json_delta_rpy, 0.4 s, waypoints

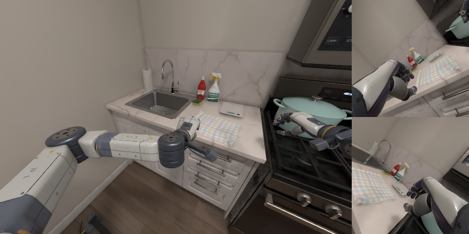R 566 -422 1096, 60 10 -79, 78 13 61, 21, tips 16 28 124, 21 64 126, 4 65 125, -13 65 122, -28 68 110. L 541 -58 1075, 58 -22 -79, -74 28 -62, 22, tips 15 -28 124, 21 -65 125, 4 -65 125, -12 -65 122, -27 -67 109. Base. Head 3 33. Camera 139 5 1409, 84 4 -54, 5 -100 0

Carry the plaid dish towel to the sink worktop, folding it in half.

{"done": true}
